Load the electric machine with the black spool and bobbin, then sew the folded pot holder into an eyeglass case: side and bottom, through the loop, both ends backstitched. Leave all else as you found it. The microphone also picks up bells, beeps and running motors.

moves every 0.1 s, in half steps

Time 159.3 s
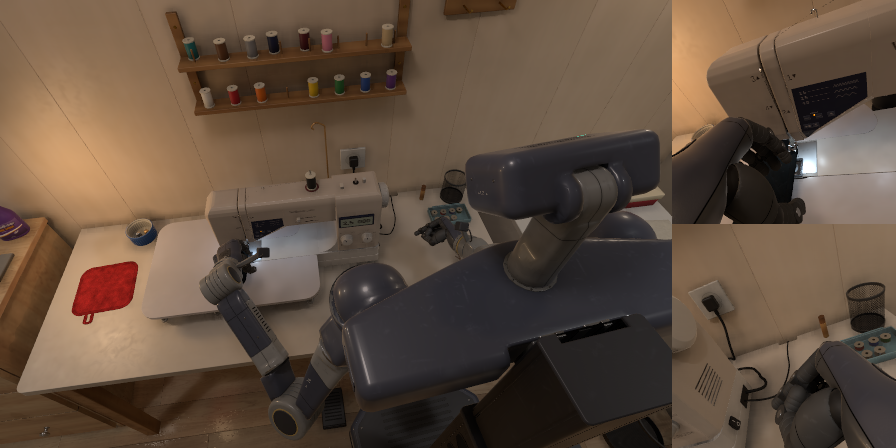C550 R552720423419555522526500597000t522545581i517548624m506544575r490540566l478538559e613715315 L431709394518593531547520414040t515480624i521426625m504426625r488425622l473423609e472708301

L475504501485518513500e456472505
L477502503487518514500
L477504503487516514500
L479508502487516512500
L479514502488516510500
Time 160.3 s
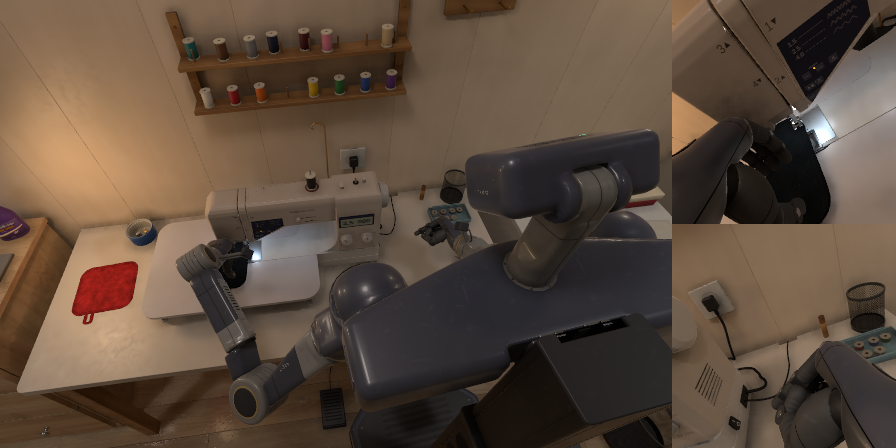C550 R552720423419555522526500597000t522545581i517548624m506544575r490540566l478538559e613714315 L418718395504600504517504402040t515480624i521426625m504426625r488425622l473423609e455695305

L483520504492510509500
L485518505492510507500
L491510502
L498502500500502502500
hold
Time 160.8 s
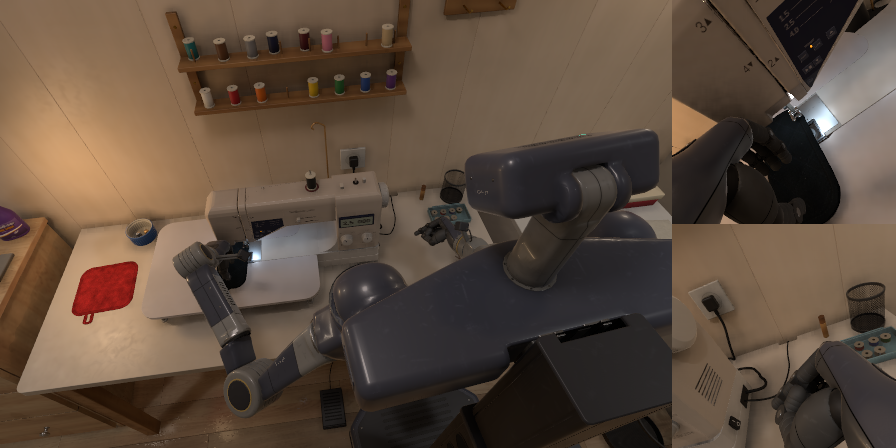C550 R552720423419555522526500597000t522545581i517548624m506544575r490540566l478538559e613714315 L414722396500600500511500401040t515480624i521426625m504426625r488425622l473423609e452693307

hold
hold
hold
L502496498
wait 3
L502500498
L502506498
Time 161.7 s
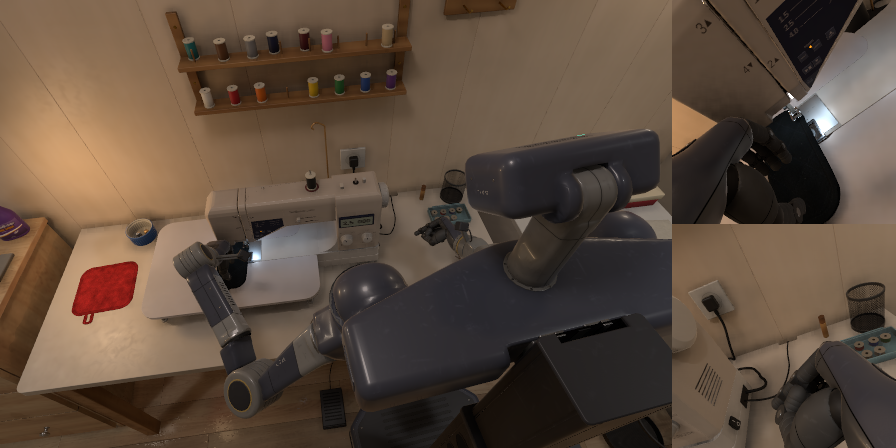C550 R552720423419555522526500597000t522545581i517548624m506544575r490540566l478538559e613714315 L414722396500600500511500401040t515480624i521426625m504426625r488425622l473423609e452693307

L502510498
L502508498
L502508498
L502510500
L500510500
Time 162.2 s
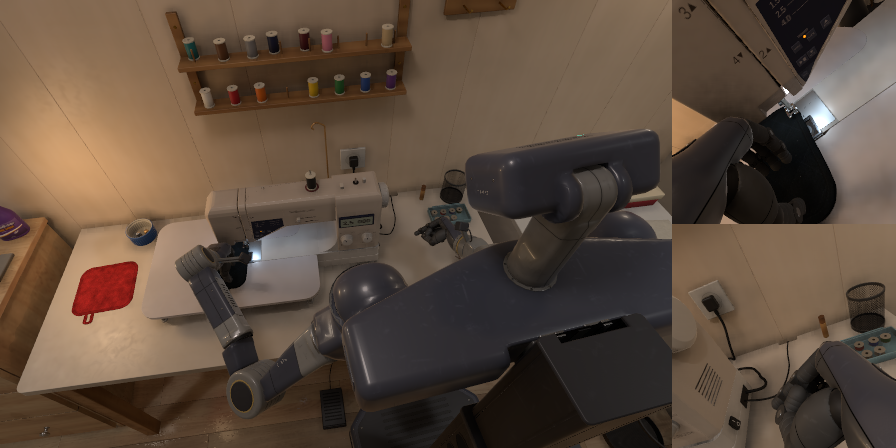C550 R552720423419555522526500597000t522545581i517548624m506544575r490540566l478538559e613714315 L414725396500600500511500401040t515480624i521426625m504426625r488425622l473423609e453694307

L502510498
L502508498
L502508498
L502508498e507510504
L502506498
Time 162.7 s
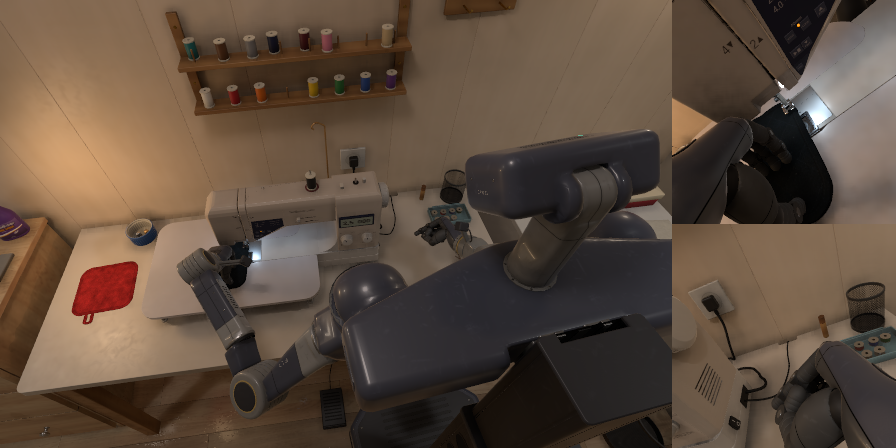C550 R552720423419555522526500597000t522545581i517548624m506544575r490540566l478538559e613715315 L414727396500600500511500401039t515480624i521426625m504426625r488425622l473423609e454696307

L502504498
L502498498
Lt500501501
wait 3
L500500498
Lt500501500
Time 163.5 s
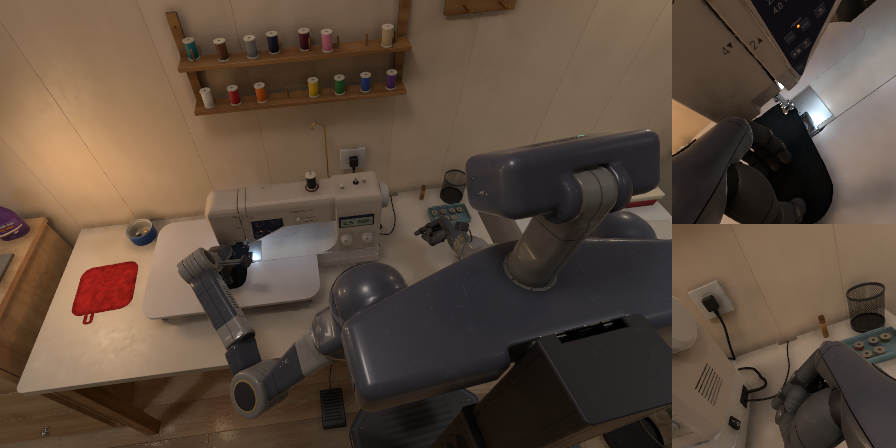C550 R552720423419555522526500597000t522545581i517548624m506544575r490540566l478538559e613715315 L414727396500600500511500401040t515480625i521426625m504426625r488425622l473423609e454696307

hold
L502502498
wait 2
L500502498
Lt500502500
L498502498
L495502497
L495502497
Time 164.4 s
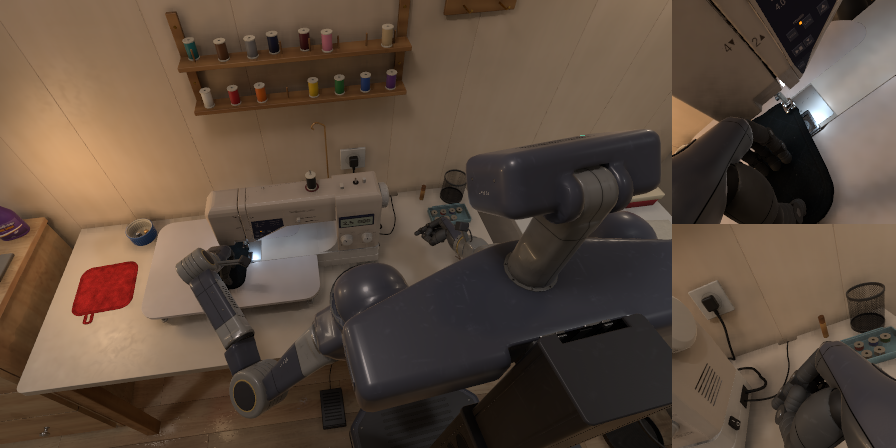C550 R552720423419555522526500597000t522545581i517548624m506544575r490540566l478538559e613715315 L413727396500600500511500401041t515481624i521426625m504426625r488425622l473423609e454696307

L495502497
L494502499
L492502498
L492502498
L495502497t500500501
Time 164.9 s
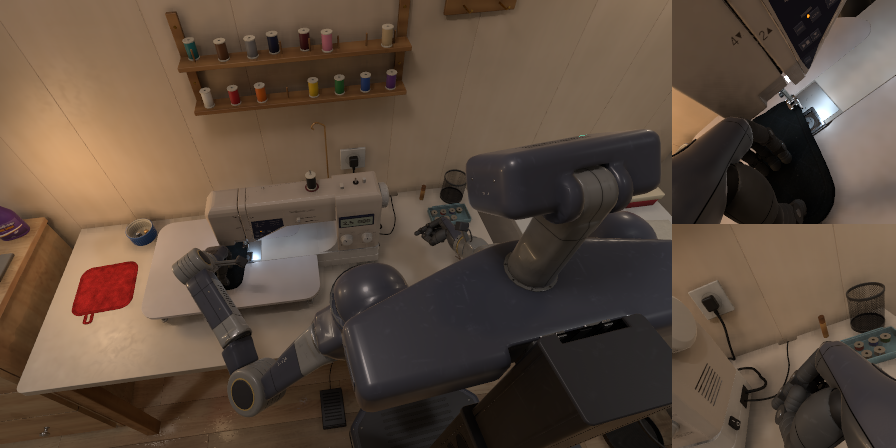C550 R552720423419555522526500597000t522545581i517548624m506544575r490540566l478538559e613715315 L412727396500600500511500401041t515482624i521426625m504426625r488425622l473423609e453695308

L495502497
L495502497t500499500
hold
hold
Lt499500500
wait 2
L502502498500500502500
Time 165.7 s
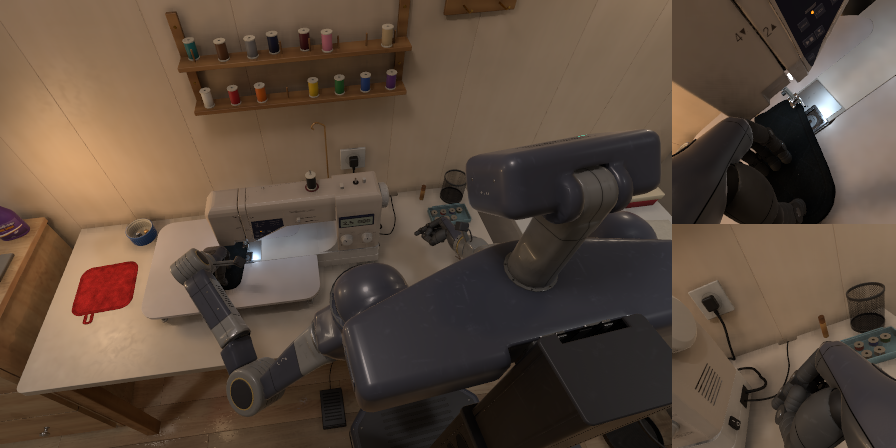C550 R552720423419555522526500597000t522545581i517548624m506544575r490540566l478538559e613715315 L411727396500600500511500401040t515481624i521426625m504426625r488425622l473423609e453694308

L502504498497500503500
hold
L502502498498500502500
L500502498497500503500
hold
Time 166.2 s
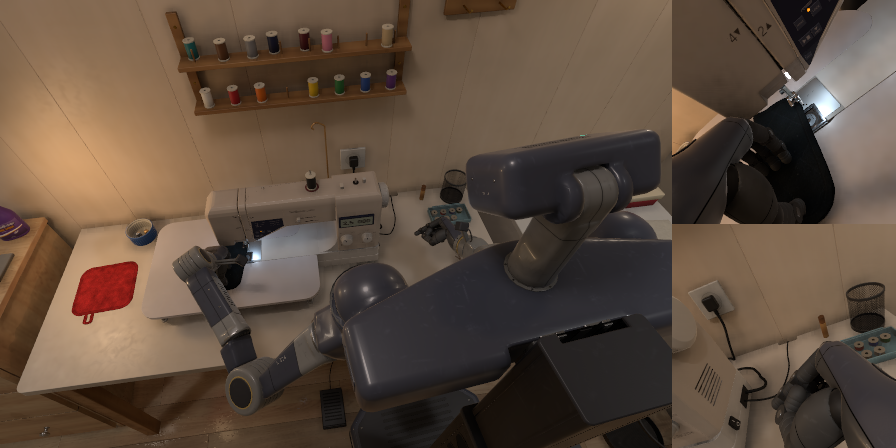C550 R552720423419555522526500597000t522545581i517548624m506544575r490540566l478538559e613715315 L411728396498600497511497401040t515481624i521426625m504426625r488425622l473423609e452694308

L497504497500498502500
L494504499500496500500
L494502499500496500500i500500501
L493502496500496500500
L493504496500496500500m500500501
